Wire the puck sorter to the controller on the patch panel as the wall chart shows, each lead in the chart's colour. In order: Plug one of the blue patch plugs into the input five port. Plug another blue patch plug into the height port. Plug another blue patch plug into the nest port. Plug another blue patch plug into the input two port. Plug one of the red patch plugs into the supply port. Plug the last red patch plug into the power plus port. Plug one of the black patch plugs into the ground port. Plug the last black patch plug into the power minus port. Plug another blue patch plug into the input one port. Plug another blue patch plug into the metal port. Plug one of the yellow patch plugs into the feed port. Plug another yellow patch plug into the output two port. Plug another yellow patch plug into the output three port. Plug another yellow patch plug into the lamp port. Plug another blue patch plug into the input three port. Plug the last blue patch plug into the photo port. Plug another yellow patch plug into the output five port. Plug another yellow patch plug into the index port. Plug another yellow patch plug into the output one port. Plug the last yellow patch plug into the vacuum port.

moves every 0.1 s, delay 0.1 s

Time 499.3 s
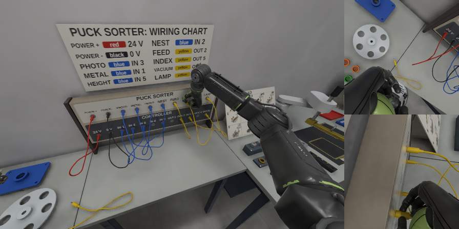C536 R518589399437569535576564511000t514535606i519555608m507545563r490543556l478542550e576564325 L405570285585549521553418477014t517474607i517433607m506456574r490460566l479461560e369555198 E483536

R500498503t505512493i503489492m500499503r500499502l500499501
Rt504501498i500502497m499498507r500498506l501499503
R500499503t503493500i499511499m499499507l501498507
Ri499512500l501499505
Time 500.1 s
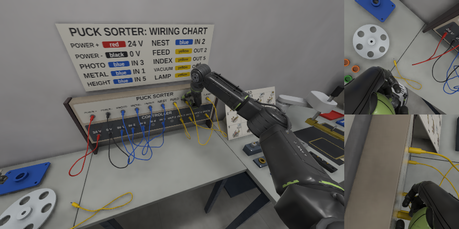C536 R518589400437569535576564511014t517527606i517568607m506543571r490541564l478540558e575563325 L405570285585549521553418478014t517474607i517433607m506456574r490460566l479461560e369555197 E483536

R502497498t501497501m500501505r500500502
R505495497t501496501i500501501m500501505l500500501
R510491491501500499500i500501500m500501504
R515486483501499497500t499499500i499502500m500500499
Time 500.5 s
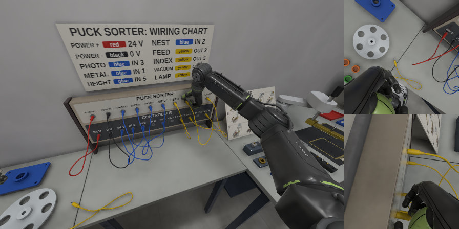C536 R520587398437569536576563512018t518523607i517569608m506544576r490541566l478539559e578563324 L405571285585549521553418478014t517474607i517433607m506456574r490460566l479461560e369555197 E483536

R516484472501497495500
R511484463502494494500i500501500
R499491455502487495500
R485499450502481495500t500501500i500499500e519501490
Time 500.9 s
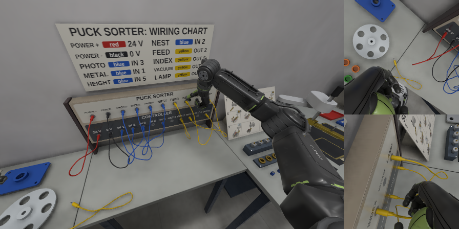C536 R524582384439573532579557521019t517523607i517570608m506544575r490541566l478540559e587562320 L405570285585549521553418477014t517474607i517433607m506456574r490460566l479461560e369555197 E483536

R473505446503476496500
R464507443504473497500
R462511442504472497500t500503499i500497499m500500499l501500500
R464514442503472498500t500501500i500499500m500499500
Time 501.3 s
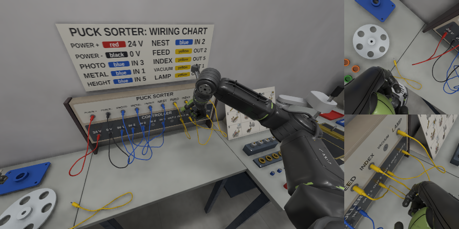C536 R508586357435575511567549556016t517525606i517568607m506544574r490541566l479540559e591564318 L405571285585549521553418478014t517474607i517433607m506456574r490460566l479461560e369555197 E483536

R465515442503472498500t500503499i500497499m500500499
R465515443504472499500t500501500i500500501m500500501
R467514446504474500500t500502499i500497499m500500499e489507505
R470511452504476500500t500499500i500500501m500500501
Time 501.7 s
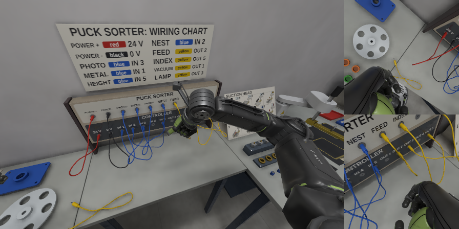C536 R495592335436576492544545578014t517527606i517567608m506543574r490541566l479540559e587568319 L405571285585549521553418478014t517474607i517433607m506456574r490460566l479461560e369555198 E483536

R477506464503482500500t501500500
R486504476501489500500t500500501
R494501488500495500500
R500500496500498500500
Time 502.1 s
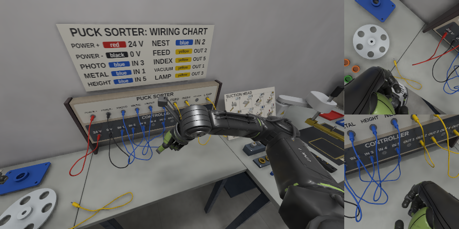C536 R488594324439577483529542586013t517527607i517567608m506543575r490541566l479540559e582570321 L405571285585549521553418478014t517474607i517433607m506456574r490460566l479461560e369555198 E483536

R502499499
hold
B500501501
B500506511
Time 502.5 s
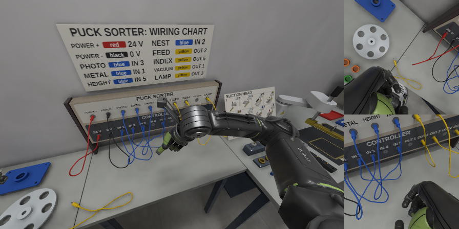C536 R488594324439577482529542586013t517527607i517567608m506543575r490541566l479540559e582570321 L405571285585549521553418478014t517474607i517433607m506456574r490460566l479461560e369555197 E483536

B501515527
B502525545
B502531556
B501533560
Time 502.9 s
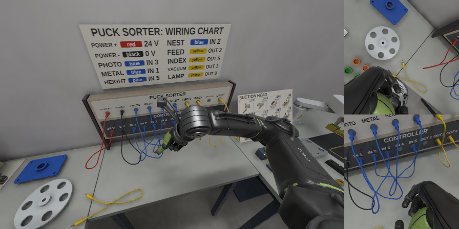C536 R488594323438577482528543586013t517527607i517567608m506543575r490541566l479540559e580570321 L404571285584549521553418478014t517474607i517433607m506456574r490460566l479461560e368555197 E483536

B501531555
B501525544
R506499499500500501500 B501514526
hold
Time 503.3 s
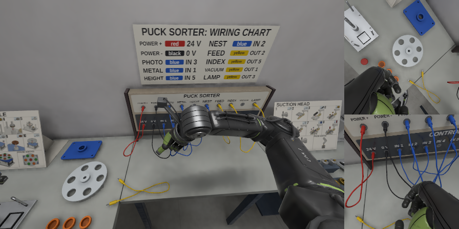C536 R489594324439577483529542586013t517527607i517567608m506543575r490541566l479540559e585570322 L406571285585548522552418477014t517474607i517433607m506456574r490460566l479461560e372555198 E483536

hold
hold
hold
hold
